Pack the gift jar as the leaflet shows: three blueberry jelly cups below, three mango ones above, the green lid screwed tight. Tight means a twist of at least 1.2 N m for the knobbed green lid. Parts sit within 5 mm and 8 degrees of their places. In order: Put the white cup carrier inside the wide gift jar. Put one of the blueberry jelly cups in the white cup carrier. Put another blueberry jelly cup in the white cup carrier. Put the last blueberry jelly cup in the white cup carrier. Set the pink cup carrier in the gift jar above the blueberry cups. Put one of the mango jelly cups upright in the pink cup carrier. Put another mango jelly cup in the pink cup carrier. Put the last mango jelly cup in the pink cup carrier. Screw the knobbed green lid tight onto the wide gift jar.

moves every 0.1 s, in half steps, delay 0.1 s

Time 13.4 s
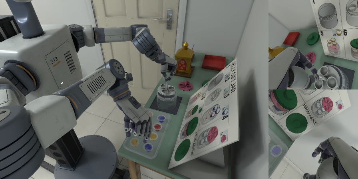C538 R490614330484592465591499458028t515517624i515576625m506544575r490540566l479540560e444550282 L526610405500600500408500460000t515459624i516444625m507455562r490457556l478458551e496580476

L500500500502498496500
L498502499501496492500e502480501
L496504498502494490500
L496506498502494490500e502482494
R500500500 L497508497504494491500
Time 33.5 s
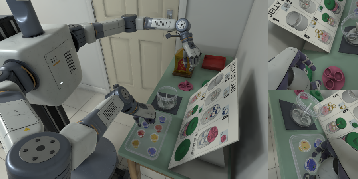C538 R498643369501600501594499534028t515517624i515576625m506543574r490540566l479539560e450570284 L562621445500600499463501593013t515473624i515434625m507456574r490460566l479461560e483573505

Rt500504500i500496500r499500500
Rt500503500i500496500r500500499
Rt500508499i501492499m500500497r500501498l500501498
Rt500507499r500500497l501500497
Rt500505499i500496499m500500497r500500497l501500497
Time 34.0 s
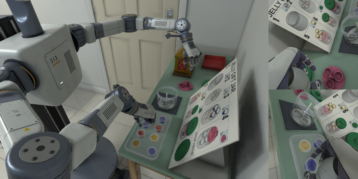C538 R498643369501600501594499534018t515523624i516569625m507543572r490541564l478539558e450570284 L562621444500600499463501593013t515473624i515434625m507456574r490460566l479461560e483573505

Rm500500497r500500497l500500498
Rt499495501i499505501m500500502r500500502l500500502
Rm500501503r500501503
Rt500496501l500500502
Ri500501500m500500502r500500502l500500501
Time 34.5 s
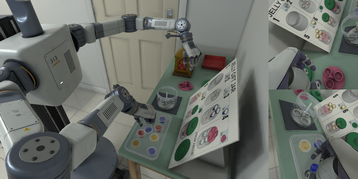C538 R498643369501600501594499534019t515523624i515571626m507544572r490541565l479539559e450570284 L562621444500600499463501593013t515473624i515434625m507456574r490460566l479461560e483573505

Rl500500501
hold
Rt500499500i500502500
R500496500t500496500i500504500
R500490500
R500484500
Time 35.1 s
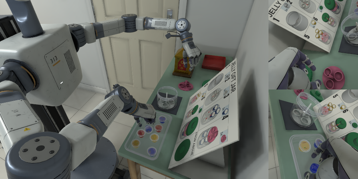C538 R498642369501600501594499534025t515519625i515575626m507543574r490540566l479539560e450570284 L562621444500600499463501593013t515473624i515434625m507456574r490460566l479461560e483573505

R501480498
R502476494504502502500
R504474491507504503500
R503478488509506504500
R503482488509506504500
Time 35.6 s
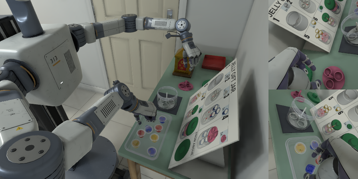C538 R499637368499600505595499531026t515518625i515575626m507543574r490540566l479539560e447567282 L562621444500600499463501593013t515473624i515434625m507456574r490460566l479461560e483573505

R503486488509506504500
R502490490507504503500
R500494494
hold
hold
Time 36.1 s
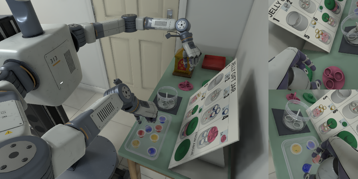C538 R499634366498600509596500529026t515518625i515575626m507543574r490540566l479539560e444566279 L562621444500600499463501593013t515473624i515434625m507456574r490460566l479461560e483573505

hold
R502502494498502499500t500507500i500494500
R504504491496506498500
R506504485494508498500t500506500i500494500
R507504483493510497500t500505500i500494500
R508504482493510497500t500505500i500494500
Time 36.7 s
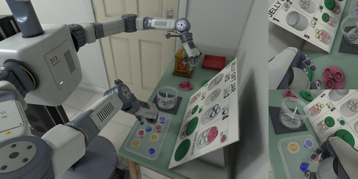C538 R500635363499600506597499524015t515526625i515568626m507543574r490540566l479539560e444566279 L562621444500600499463501593013t515473624i515434625m507456574r490460566l479461560e483573505

R507506483493510497500t500505500i500494500
R507508483492510499500t500505500i500494500
R504510484492510499500t500505500i501494500
R502514490t500505500i501494500
R500520496t500505500i501494500
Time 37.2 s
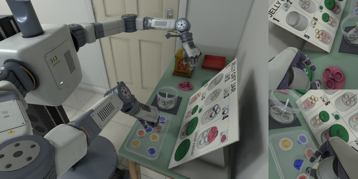C538 R501637359501600500599499516002t515534625i516558626m507543574r490540566l479539560e445567280 L562621445500600499463501593013t515473624i515434625m507456574r490460566l479461560e483573505

R500520500t500505500i501494500
R499518502t500505499i501494499
R500514500t499505500
R500510500t500505500
R500506500t500501500i500499500
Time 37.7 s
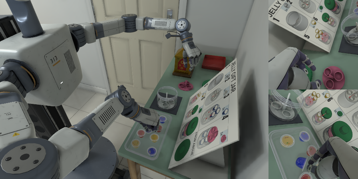C538 R501641359501600500599499516000t515540625i517552626m507543574r490540566l479539560e446570280 L562621445500600499463501593013t515473624i515434625m507456574r490460566l479461560e483573505

Rt501506498i501493498m500500499r500500499l500500499
Rt501509496i502489496m500500497r500500497l501500497
hold
Rm500500497r500500497l501501497
R502498501t500508497i500492497l500500499
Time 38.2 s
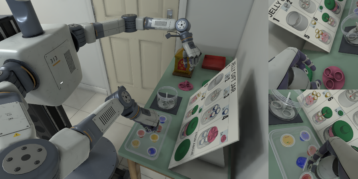C538 R501642359501600500599499516000t515541624i518551625m507543571r490540563l479539556e446570280 L562621444500600499463501593013t515473624i515434625m507456574r490460566l479461560e483573505

R501498503t500503499i499497499m500500501r500500501l500500501
R502498505t500498500i499504500m500500504r500500502l500499502
R501500507t500496500i499506500r500500502l500500503
R501500509r500500502l500500502
R499498508r500500502
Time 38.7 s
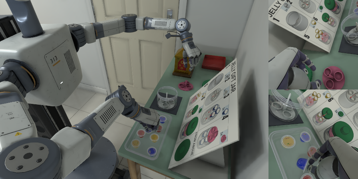C538 R501642360501600500599499516000t515537624i516556625m507543574r490540565l479539559e447570281 L562621444500600499463501593013t515473624i515434625m507456574r490460566l479461560e483573505

R499496508i500501500l500500501
R500496506
R500496506
R500496506
R497498507
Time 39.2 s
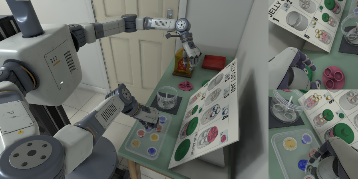C538 R501641362501600500599499516000t515537624i516557625m507543574r490540566l479539560e448570282 L562621444500600499463501593013t515473624i515434625m507456574r490460566l479461560e483573505

R497498507
R499498508
R499498508
R499498508
R499498508
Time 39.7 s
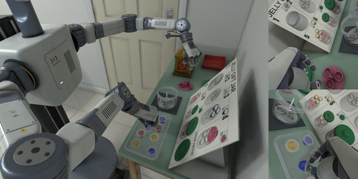C538 R501640364501600500599499516000t515537624i516557625m507543574r490540566l479539560e449570283 L562621444500600499463501593013t515473624i515434625m507456574r490460566l479461560e483573505

R500498506
R498498506
R498498506
R497500507
R497500507
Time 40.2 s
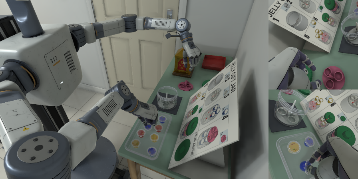C538 R500640366501600500599499516000t515537624i516557625m507543574r490540566l479539560e450570284 L562621444500600499463501593013t515473624i515434625m507456574r490460566l479461560e483573505

R497500507
R500498506
R500494504
R500486500
R500478500e500478500
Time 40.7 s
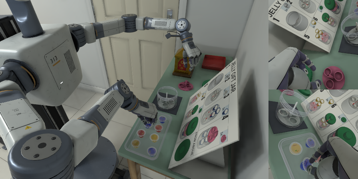C538 R500638367501600500599499516000t515537624i516557625m507543574r490540566l479539560e451569285 L562621444500600499463501593013t515473624i515434625m507456574r490460566l479461560e483573505

R500480500
hold
hold
R501500498
hold
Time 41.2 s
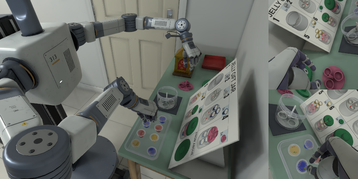C538 R500636367501600500599499516000t515537624i516557625m507543574r490540566l479539560e451566285 L562621444500600499463501593013t515473624i515434625m507456574r490460566l479461560e483572505

hold
Rt500495502i500507502m499500505
Rt500480503i500522503m498505523
Rt500464502i502532502m497528544
Rt501460498i504536498m501552543
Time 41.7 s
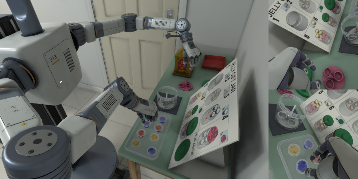C538 R500636367501600500599499516032t515517627i517578629m505550601r490540566l479539560e451566285 L562621444500600499463501593013t515473624i515434625m507456574r490460566l479461560e483572505

Rt501471495i504526496m501550524
Rt500485496i503515496m501531507
Ri504506498m501516500
Rt500498500
Rm500505499
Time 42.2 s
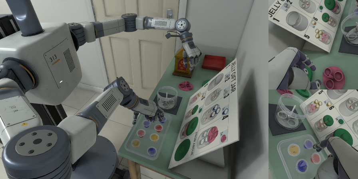C538 R500636367501600500599499516096t515488623i523602625m506605626r490540566l479539560e451566285 L562621444500600499463501593013t515473624i515434625m507456574r490460566l479461560e483572505

hold
hold
R499502502500498500500t500505501i500496500m500494500
R498506504500496500500t500511501i500490500m500488500
R497510507500494500500t500515501m500488500
R497512507500492500500t500513500i501495498m500488500
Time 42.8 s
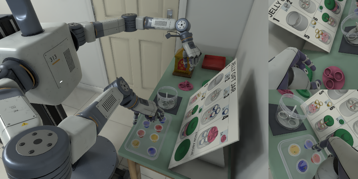C538 R500637367501600500598499518084t515496624i523593627m506597625r490540566l479539560e451567285 L562621444500600499463501593013t515473624i515434625m507456574r490460566l479461560e483572505

R497514507500492500500t500512500i501493499m500488500
R497514507499492502500t499513500i500489500m500488500
R497510507499494502500t500506500i500488500m500489500
R498506504500496500500t500504500i500495500m500495500
R499502502500498500500t500503500i500496500m500497500
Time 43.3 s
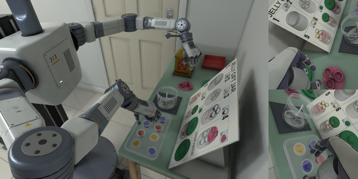C538 R499639369500600500597500524051t515513624i524580625m506579625r490540566l479539560e451568286 L562621444500600499463501593013t515473624i515434625m507456574r490460566l479461560e483572505

Rt500499500i500499500
Rt500504500i500496500m500496500r500500499l500500499
Rt500502500i500499500m500499500r499500500l501500500
Rt500507499i500497499m500497499r500500499l500500499
Rt499500500i500501500m500501500r500500501l500500501
Rt500499500
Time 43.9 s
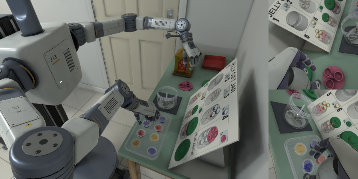C538 R499640369500600500597500525044t515518624i524577625m506576625r490540566l479539560e451568286 L562621444500600499463501593013t515473624i515434625m507456574r490460566l479461560e483572505

hold
hold
Rt500499500
Rl500500499
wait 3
R498504499
R496508498501500498500
R496512498
R497512501501498498500
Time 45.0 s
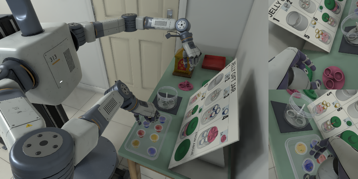C538 R499641369501600500597499525046t515516624i524577625m506577625r490540566l478539559e451569285 L562621444500600499463501593013t515473624i515434625m507456574r490460566l479461560e483572505

R497512501
R497510501
R498506499
hold
hold
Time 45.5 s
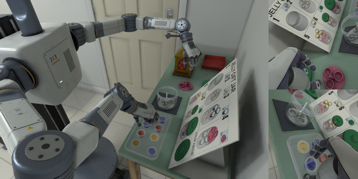C538 R498643369502600500597498526046t515516624i524577625m506577625r490540566l478539559e451571285 L562621444500600499463501593013t515473624i515434625m507456574r490460566l479461560e483572505

hold
Rt500505500i500495500m500495500
R502502501
Rt500505500i500495500m500495500
Rt500501500i500499500m500499500
Rt500504499i500497499m500498499r500500498l501500499
Rt500505499m500498499r500500497l501500497
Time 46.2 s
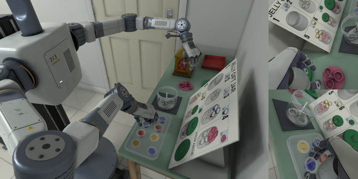C538 R498643369502600500597498526036t515521624i524572625m506572625r490540566l478539559e451571286 L562621444500600499463501593013t515473624i515434625m507456574r490460566l479461560e483572505

Rr500500497
Rm500498500r500500497l500500497
Rr500500497l500501498
hold
Rr500501498l500501499
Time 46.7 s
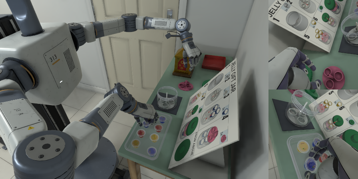C538 R498643369502600500597498526033t515523624i524571625m506571625r490540561l479540555e451571286 L562621444500600499463501593013t515473624i515434625m507456574r490460566l479461560e483572505

R500490500501500498500 Le500510500
R502474501
R503454503
R504436506
R509434515500502500500
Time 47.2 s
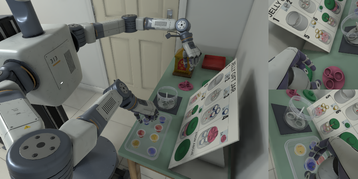C538 R499635370502600501597497526033t515523624i524571625m506571625r490541560l479541554e451567285 L562621444500600499463501593013t515473624i515434625m507456574r490460566l479461560e483574505

R521440528
R531448541
R535454545
R536458548
R538462549
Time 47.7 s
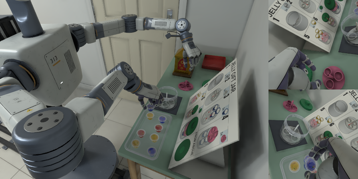C538 R506622379502600501597498525033t515523624i524571625m506571625r490541560l479541554e457559293 L562621445500600499463501593013t515473624i515434625m507456574r490460566l479461560e483574505

R543470548
R547482548
R551492549
R551498549
R553500550
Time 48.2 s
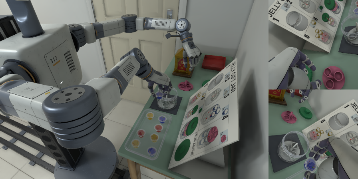C538 R518618391502600501597498525033t515523624i524571625m506571625r490541560l479541554e465558306 L562621444500600499463501593013t515473624i515434625m507456574r490460566l479461560e483574505

R553500548
R555498551
R552498552
R546508545
R534526532
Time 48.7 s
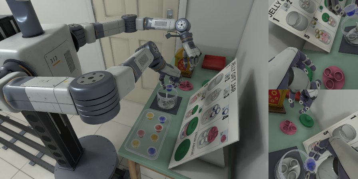C538 R530618403502600501597498525033t515523624i524571625m506571625r490541560l479541554e471560321 L562621445500600499463501593013t515473624i515434625m507456574r490460566l479461560e483574505

R521538517
R508536508
R501526503
hold
hold
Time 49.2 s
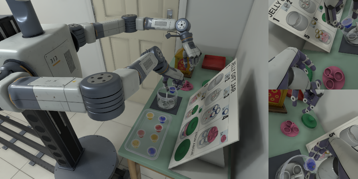C538 R533625406502600501597498525033t515523624i524571625m506571625r490541560l479541554e473564324 L562621444500600499463501593013t515473624i515434625m507456574r490460566l479461560e483574505

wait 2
R500502500
R500504500
R499506502
hold
R500504500
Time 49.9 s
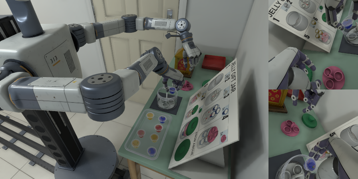C538 R533626406502600501597497525033t515523624i524571625m506571625r490541560l479541554e473564325 L562621444500600499463501593013t515473624i515434625m507456574r490460566l479461560e483574505

Rt501504500i499498500m500497499
hold
hold
hold
Rt500502500i500499500m500499500
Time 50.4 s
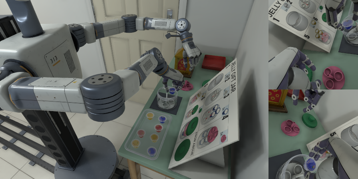C538 R533626406502600501597497525033t516522624i523571625m506570625r490541560l479541554e473564324 L562621444500600499463501593013t515473624i515434625m507456574r490460566l479461560e483574505

Rt499500500i501500500m500501500
Rt500498500i500502500m500502500
Rt500496500i500505500m500504500
Rt500490500i500509500m500509500r500500501l500500501
Rt500492500r500499503l500500502
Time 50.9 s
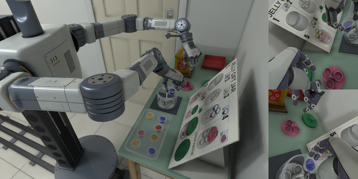C538 R533626406502600501597497525040t515519625i524575625m506574625r490541560l479541554e473564324 L562621444500600499463501593013t515473624i515434625m507456574r490460566l479461560e483574505

Rm500506500l500500503
Rr500499503l500500502
Ri500501500r500500502l500500502
Rr500500502
hold
Rr500500501l501499502
hold
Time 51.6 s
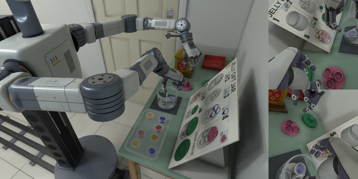C538 R533626406502600501597497525054t515512625i524581625m506581625r490540566l479539560e473564324 L562621444500600499463501593013t515473624i515434625m507456574r490460566l479461560e483574505

Rl500499501
hold
R500498500t500505500i500495500m500495500
R497488497
R494478489500498500500t500505500
R485480470500496500500t500504499l501500499
R475490451500492500500t500499500l501500500
R471498440500492500500t500503500i500498500m500498500r500501499l500500499
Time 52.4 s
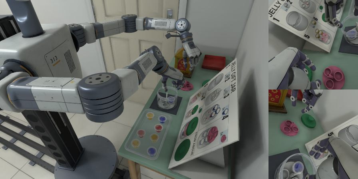C538 R531623402503600501596497526043t515519624i524576625m506576625r490540566l479539559e471562318 L562621445500600499463501593013t515473624i515434625m507456574r490460566l479461560e483574505

R469502439500492500500t500499500i500499500m500499500r500500501l500500501
R467504439499492502500r500500501
R468508437499492502500i500501500
R471518440
R475530446l500500499
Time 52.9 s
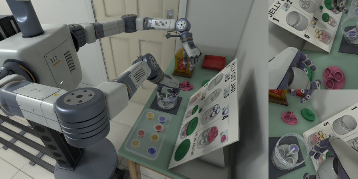C538 R523624387502600501594497533043t515517624i524576625m506575625r490540566l479539560e463562302 L562621445500600499463501593013t515473624i515434625m507456574r490460566l479461560e483574505

R477542451500498500500
R479548457
R481548464
R487546473
R493538486
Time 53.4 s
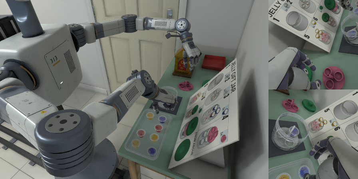C538 R518634376503600501594497534043t515517624i524576625m506575625r490540566l479539559e458568293 L562621444500600499463501593013t515473624i515434625m507456574r490460566l479461560e483574505

R498532495
hold
R502506501
hold
hold
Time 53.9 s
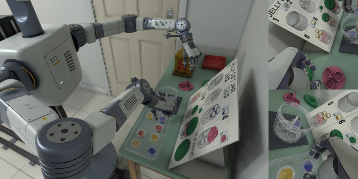C538 R517640375503600501594497534043t515517624i524576625m506575625r490540566l479539559e458571293 L562621444500600499463501593013t515473624i515434625m507456574r490460566l479461560e483574505

hold
R500506500
R498510499499500502500
R499512497
R499510497
R499512497500502500500
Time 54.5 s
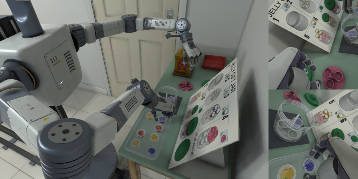C538 R517642375502600500594498534043t515517624i524576625m506575625r490540566l479539559e458572293 L562621444500600499463501593013t515473624i515434625m507456574r490460566l479461560e483574505

R499510497
R500506500
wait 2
R500502500
hold
Rt500505500i500496500m500496500
hold
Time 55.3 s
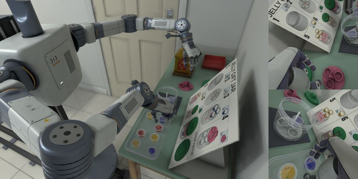C538 R517643374502600500594498533043t515517624i524576625m506575625r490540566l479539559e458573293 L562621444500600499463501593013t515473624i515434625m507456574r490460566l479461560e483574505

Ri500496500m500496500
Ri500499500m500499500r500500499
Rt500504500i500498500m500498500r500500497l500500498
hold
Rt500505500i499497500r500500497l501500497
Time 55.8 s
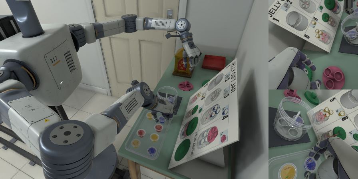C538 R517643374502600500594498533034t515523624i524572625m506571625r490540564l479539558e458573293 L562621444500600499463501593013t515473624i515434625m507456574r490460566l479461560e483574505

Rt500505499m500497499r500500497
Ri500496499l500501498
Rt500504499i500497499r500501498
Rt500503500i500498500m500498500
Rt500505499i500498500r499501500
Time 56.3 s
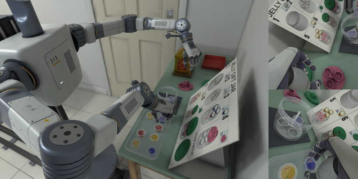C538 R517643374502600500594498533033t515522624i524571625m506570625r490541561l479540555e458573293 L562621444500600499463501593013t515473624i515434625m507456574r490460566l479461560e483574505

Ri500497500
hold
Rt500503500i499498500
R500498500t501502500m500499500r500500501l501500501e503490503
R500484500
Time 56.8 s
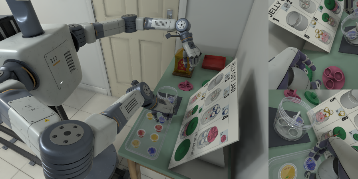C538 R517643374502600500594498533033t515522625i524571626m506570625r490541561l479540555e458572293 L562621444500600499463501593013t515473624i515434625m507456574r490460566l479461560e483574505

R500466500r500500502l500499502
R500448500t500502500
R499438502i500499500r500500502
R502436510l501500501
R504434521
